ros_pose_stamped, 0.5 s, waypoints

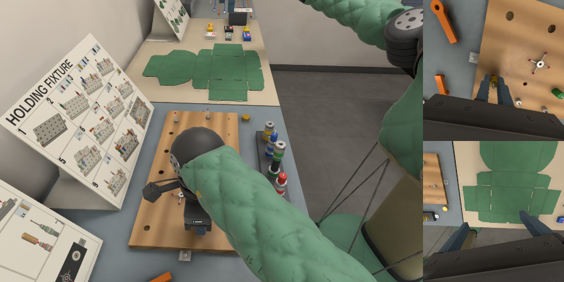R 528 -612 273, 0 0 -100, 0 -100 0, 110. L 755 59 25, 0 0 -100, -26 -97 0, 17. Base. Camera 798 336 516, -17 -72 -67, -98 22 1
right_pose: {position: {x: 0.5283, y: -0.6119, z: 0.2734}, orientation: {x: -1.000, y: 0.000, z: 0.001, w: 0.001}}
right_gripper: {position: 0.1100}
left_pose: {position: {x: 0.7547, y: 0.0589, z: 0.0247}, orientation: {x: -0.992, y: 0.129, z: -0.001, w: 0.001}}
left_gripper: {position: 0.0166}
base: {forward: 0.0000, left: 0.0000, turn_left: 0.000}

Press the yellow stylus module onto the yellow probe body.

right_pose: {position: {x: 0.5279, y: -0.6120, z: 0.2735}, orientation: {x: -1.000, y: 0.000, z: 0.001, w: 0.001}}
left_pose: {position: {x: 0.6938, y: -0.0007, z: 0.0768}, orientation: {x: -0.992, y: 0.129, z: -0.001, w: 0.001}}
left_gripper: {position: 0.0000}
